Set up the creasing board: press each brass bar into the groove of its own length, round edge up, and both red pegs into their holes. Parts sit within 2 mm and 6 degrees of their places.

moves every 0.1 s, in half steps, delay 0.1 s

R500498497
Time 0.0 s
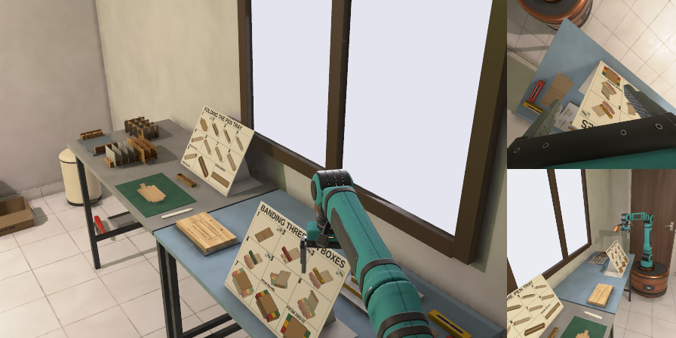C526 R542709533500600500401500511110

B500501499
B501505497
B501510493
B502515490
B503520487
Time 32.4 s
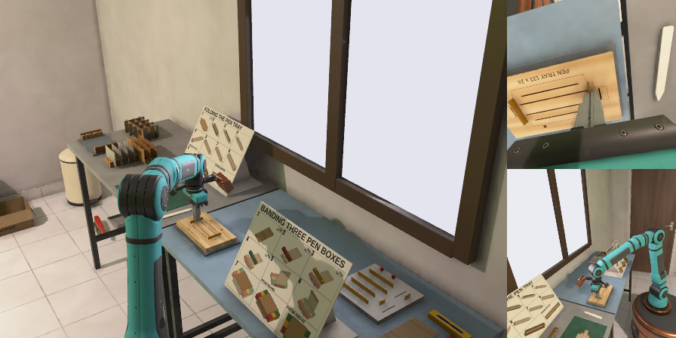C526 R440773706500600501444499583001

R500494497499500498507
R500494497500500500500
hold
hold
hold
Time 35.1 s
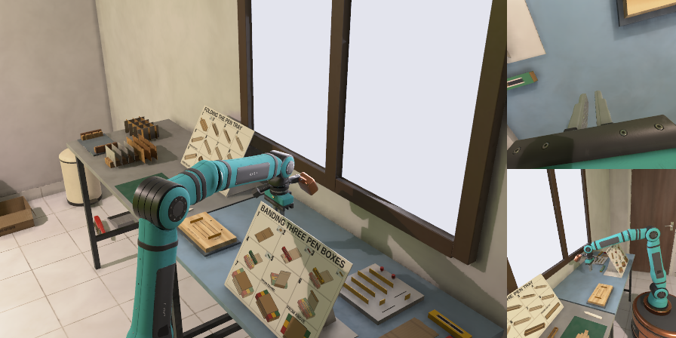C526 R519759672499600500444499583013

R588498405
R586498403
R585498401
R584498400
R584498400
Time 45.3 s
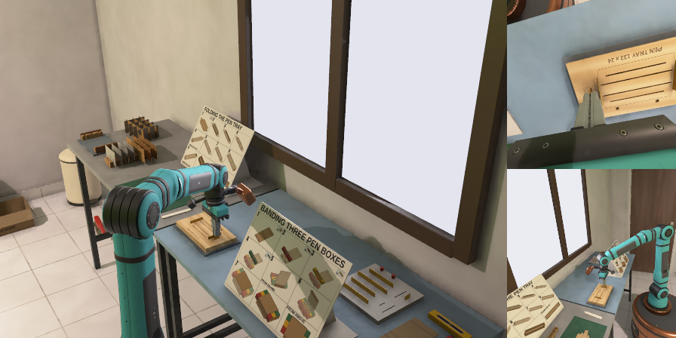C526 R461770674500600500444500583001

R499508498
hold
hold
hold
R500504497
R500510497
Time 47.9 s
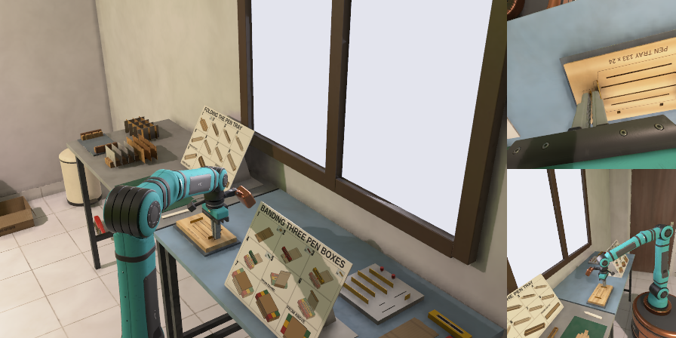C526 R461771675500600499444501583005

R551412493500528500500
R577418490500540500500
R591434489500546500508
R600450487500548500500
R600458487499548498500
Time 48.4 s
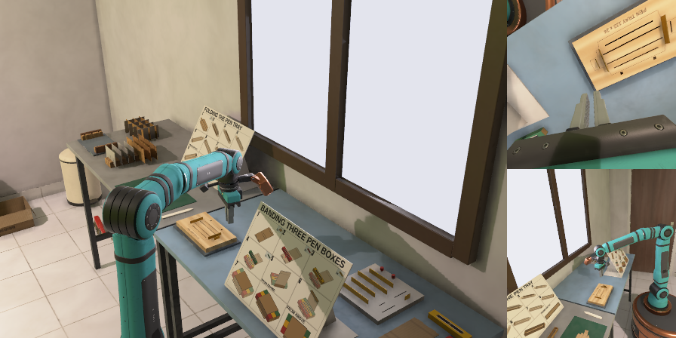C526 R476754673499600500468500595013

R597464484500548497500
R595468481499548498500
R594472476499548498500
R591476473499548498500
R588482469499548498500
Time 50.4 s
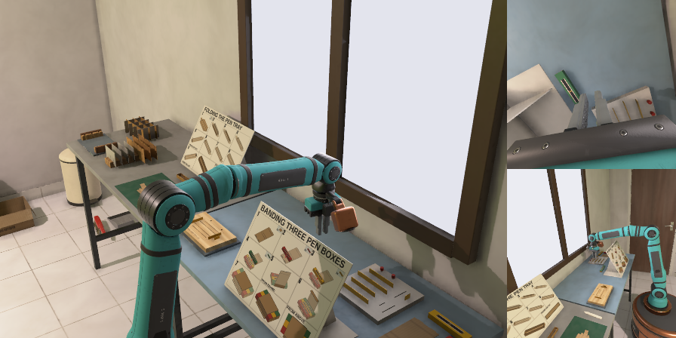C526 R552747638499600501594500534013

R571512448499548498500
R569512445499548498500
R569512442500548500500
R571512441500548500500
R572512443500548500500
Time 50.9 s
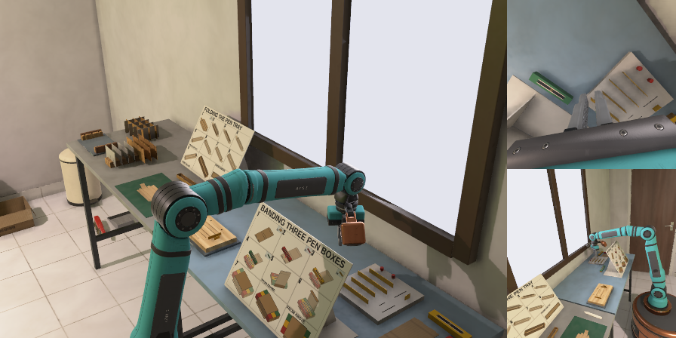C526 R569750625500600500600500495013

R573512441499548498500
R573514441499546498500
R574514439500546500500
R575514437500548500500
R578514435500548500500
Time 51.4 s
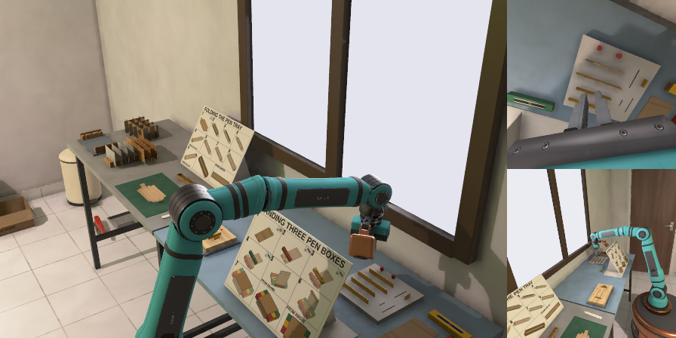C526 R586754611500600501591501458013

R581514435499548498500
R581516435499548498500
R580526436499546498500
R575536440500542500500
R558544454500534500500
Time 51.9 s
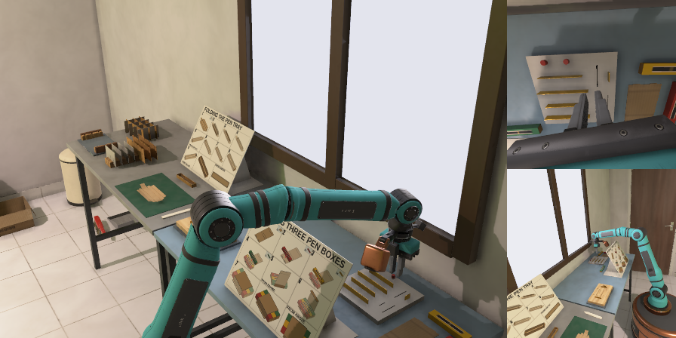C526 R604759596500600500568500427013

R539548469500526500500
R519542485
R505530493
R500516500
hold
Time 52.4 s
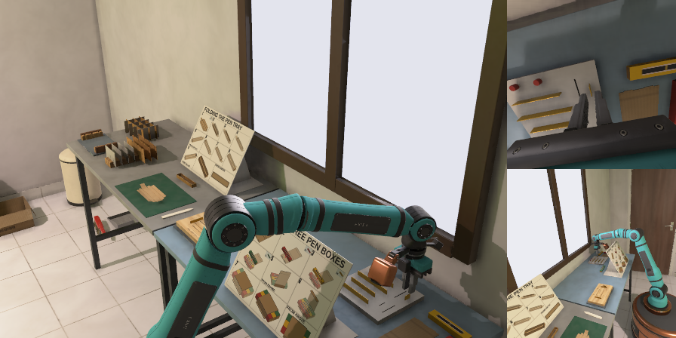C526 R612769591500600501556501417013

R498498501
hold
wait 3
R497498502
hold
hold
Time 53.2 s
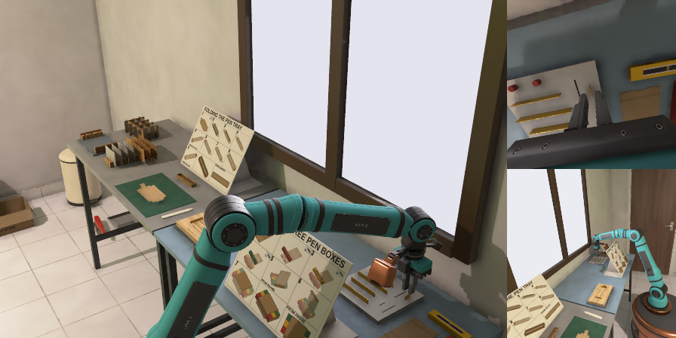C526 R612769591500600500557500418013

hold
R498510501
R498522501500502500500
R498528501
R500522500
R499512498
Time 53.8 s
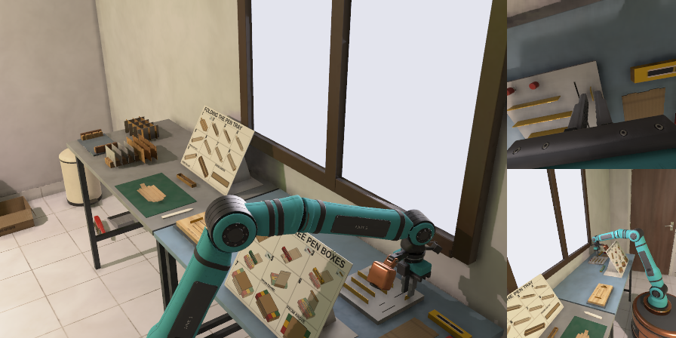C526 R612773591500600500556500417013

R499504498
R497500500
R498498501500500500487
hold
hold
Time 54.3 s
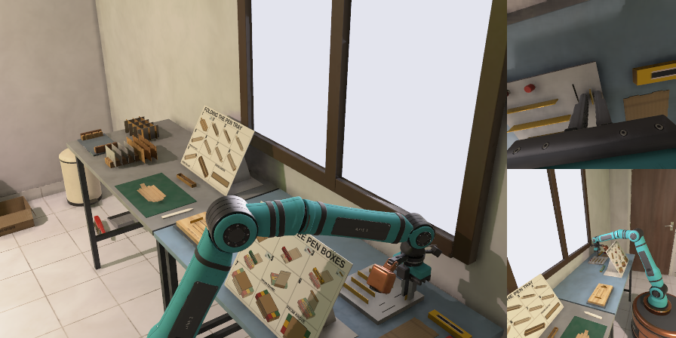C526 R612775591500600500556501417003

hold
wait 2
R497474500
R493448501499498498500
R476420514499486498500
R455410533500472500500
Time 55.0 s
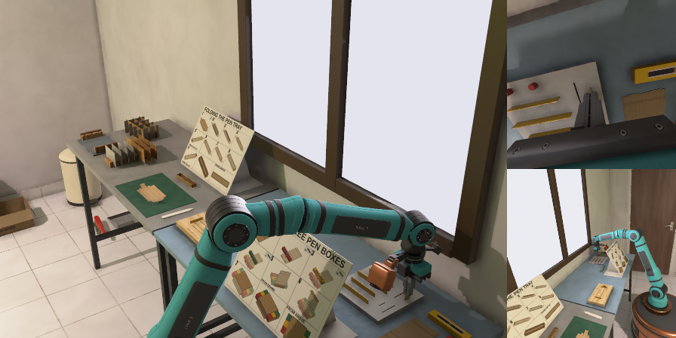C526 R611771591500600500556500417001

R430420556500460500500
R411440571500454500500
R400462580500452500500
R397470580500452500500
R399474575501452502500
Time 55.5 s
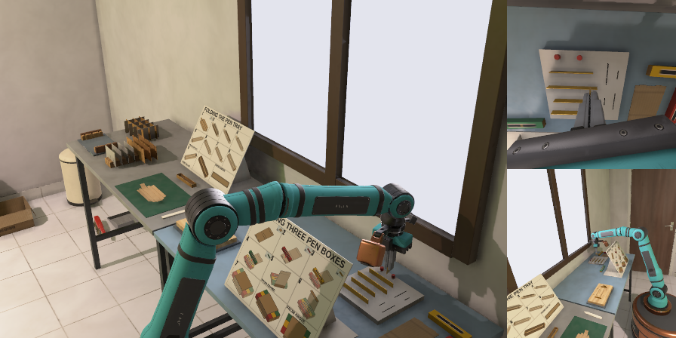C526 R596756604500600500578500438001

R402474573501452502500
R407476572501452502500
R408476571500452500500
R411478568500450500500
R410476567500450500500
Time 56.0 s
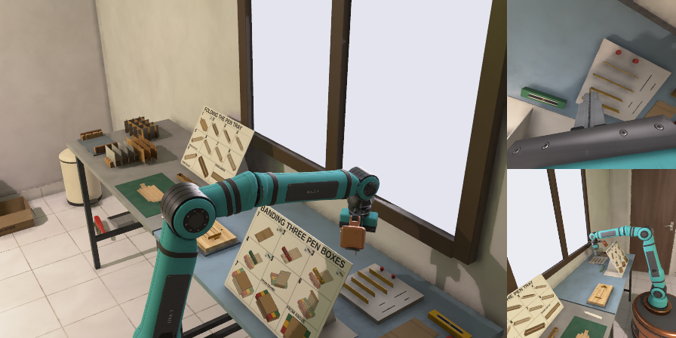C526 R574750622500600500596500472001

R412480565501452502500
R413480564503452500500
R415482563503452500500
R416484562501452502500
R415486560501452502500
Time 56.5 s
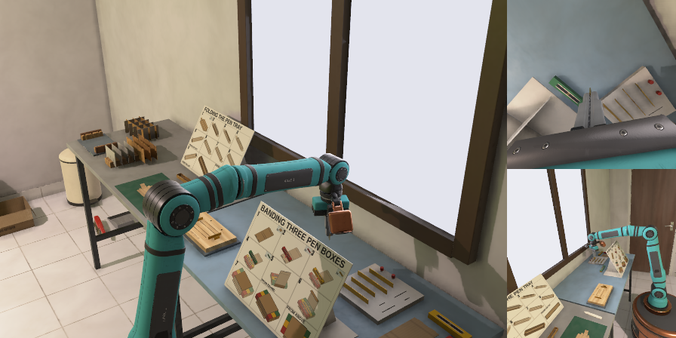C526 R554746638500600500599500512001

R414490559500452500500
R411492558500452500500
R411494558501452502500
R412496557501452502500
R411498555501452502500
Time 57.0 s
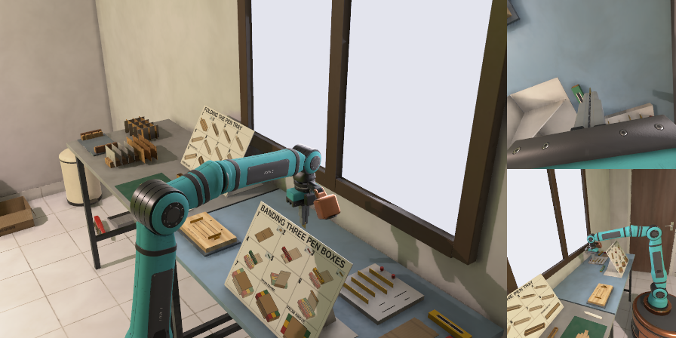C526 R535744653500600499587500549001

R410500554501452502500
R409502552501452502500
R410504551503452500500
R409504550503452500500
R407506551501452502500
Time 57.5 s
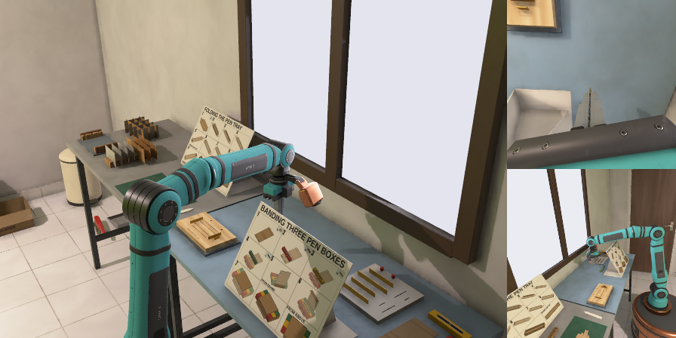C526 R514745666500600499562501579001

R407508551500452500500
R406512552500452500500
R405512550501452502500
R402514550501452502500
R402516550501452502500
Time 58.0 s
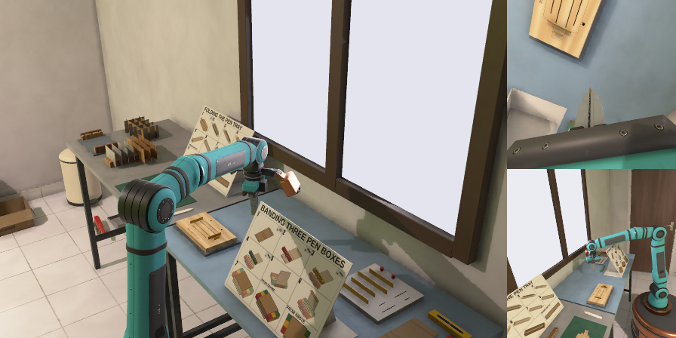C526 R493748679500600499527501596001

R399516550501452502500
R397518551501452502500
R394520554501452502500
R393520555503452500500
R390522557501452502500
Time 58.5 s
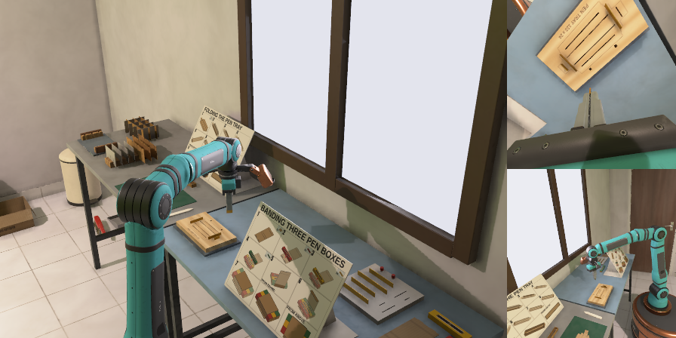C526 R470753692500600499488501599001

R390522557501452502500
R393524555501456502500
R401528549501462502500
R419534539501470502500
R441538529501478502500
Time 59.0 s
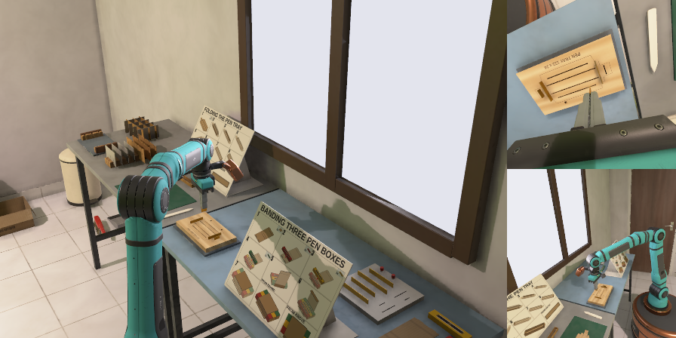C526 R446759705501600499453501588001

R466534515501488502500
R482526507
R493512501
R497504500
hold
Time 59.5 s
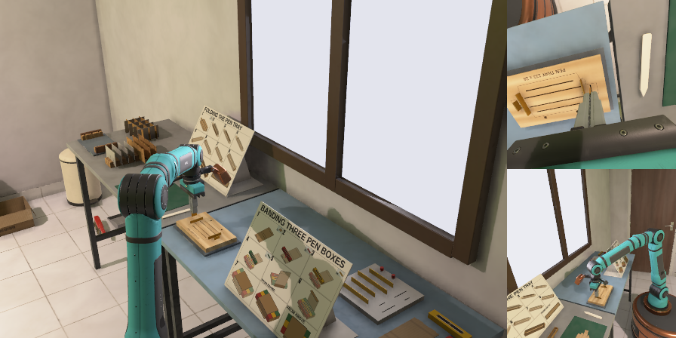C526 R437766710500600499444501583001

hold
hold
hold
R500496497
R502496496
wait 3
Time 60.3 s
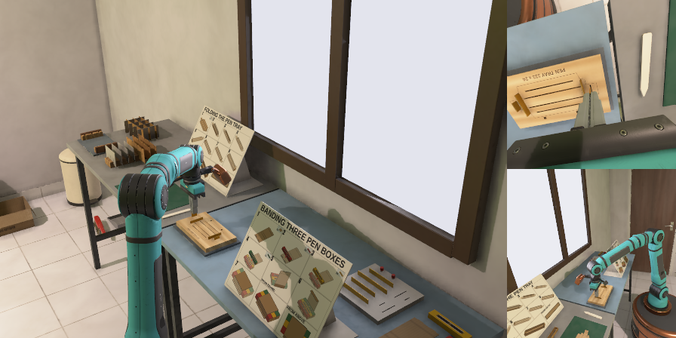C526 R438766709500600500444500583001

R499506496
R499512496
R499516496
R500514497
R499512498
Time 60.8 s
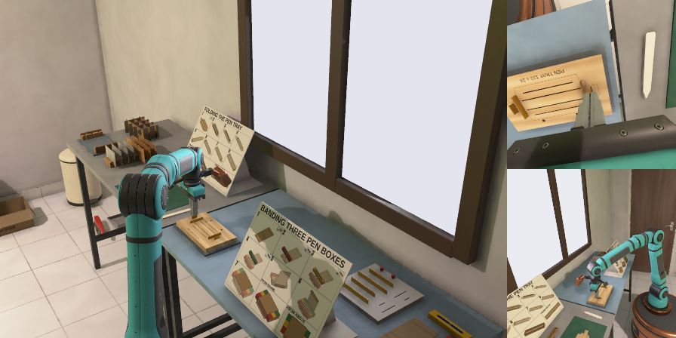C526 R438769709500600500444500583001

R499510498
R499508498
R500506497
R499506496
hold
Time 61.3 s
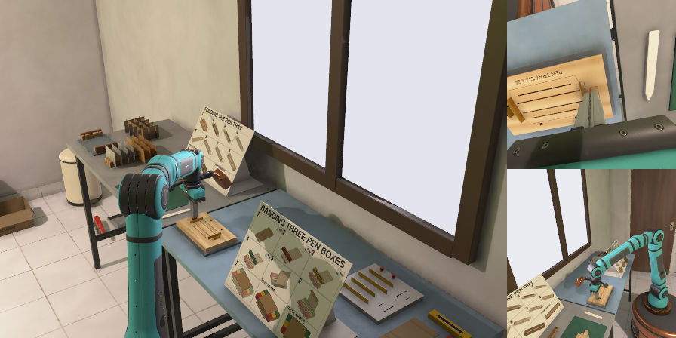C526 R438771709500600500444500583001

hold
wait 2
R499506496
R500512497
R500518497
R500520497
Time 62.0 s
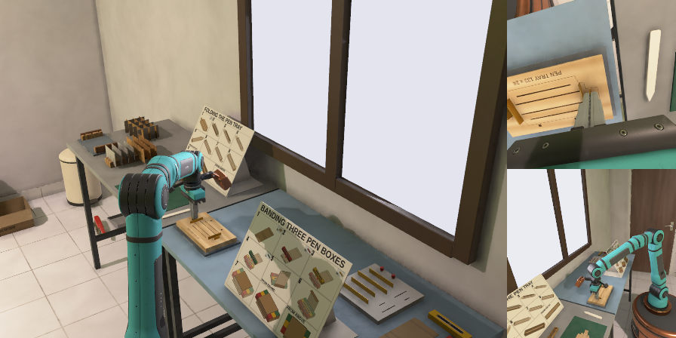C526 R438772709500600500444500583001

R500520497
R499516496
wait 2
R499504498
R499496498499500498514
R499494498500500500507
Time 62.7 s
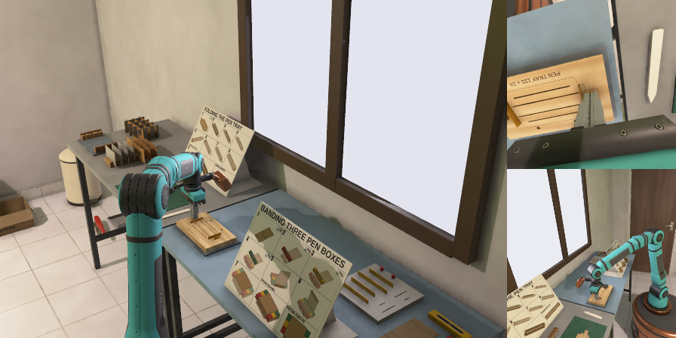C526 R438773709500600500444500583001

R499494498500500500500
R499494496
hold
hold
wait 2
R500474497
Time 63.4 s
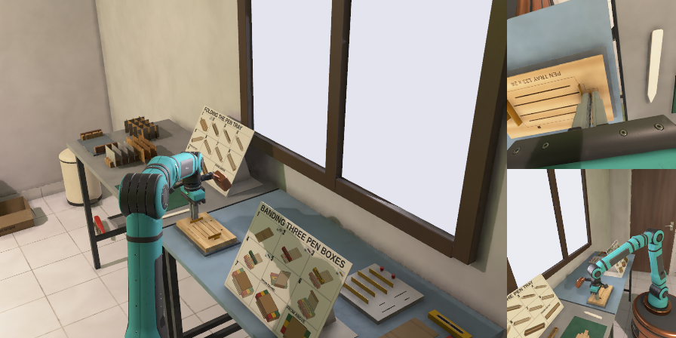C526 R438773709500600500444500583005

R508450497
R534430485500508500500
R567430472500516500500
R597448461500522500500
R613472456500526500508
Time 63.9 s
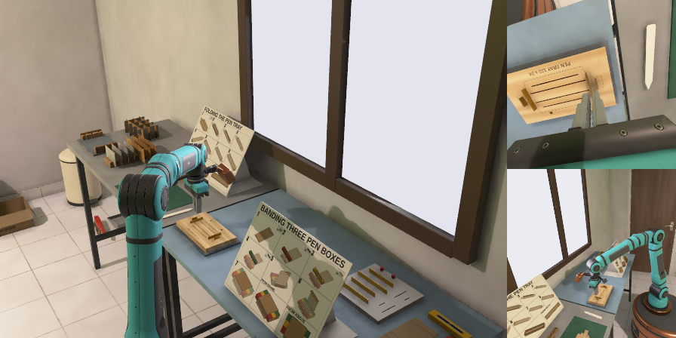C526 R443763707500600500448500585005

R619490454500528500500
R623496453499530498500
R623496453500530497500
R625498454500532497500
R623498453499532498500
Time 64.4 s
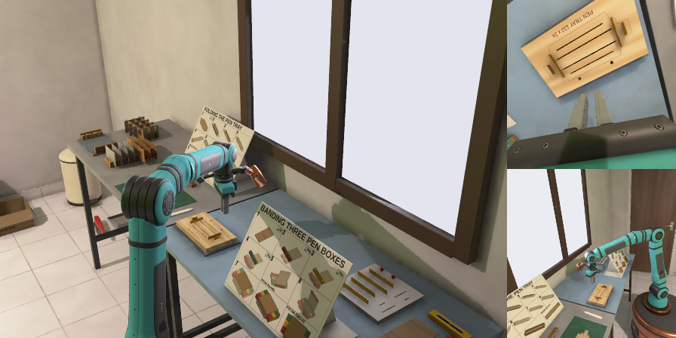C526 R471759697499600500468500595013

R625498451499534498500
R623498448499534498500
R622498444500534497500
R619498441500534497500
R619496438499536498500
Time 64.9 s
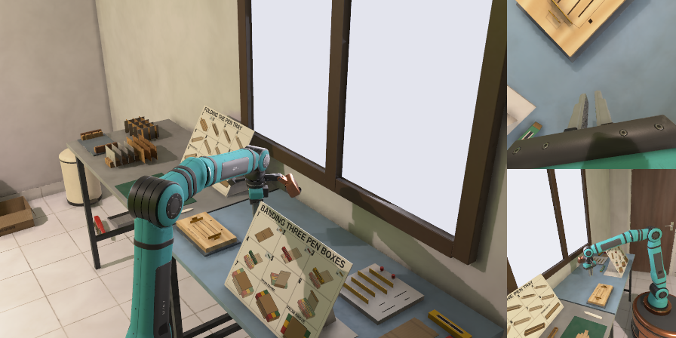C526 R499759685499600500495500600013

R616496433499536498500
R613496430499536498500
R611498424499536498500
R611498421499536498500
R609500418499536498500
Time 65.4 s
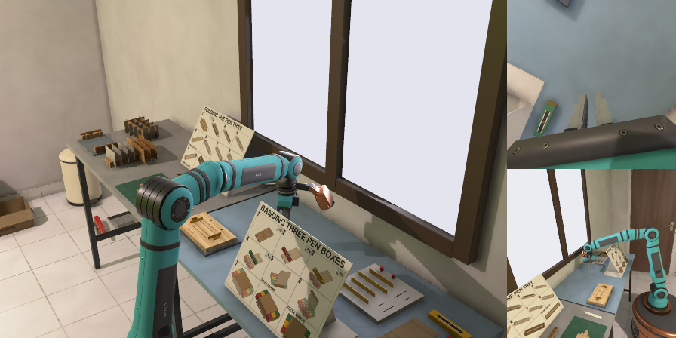C526 R525759669499600500523500597013

R608500417499536498500
R605500414499534498500
R603500410499534498500
R597498407499534498500
R595496404499534498500
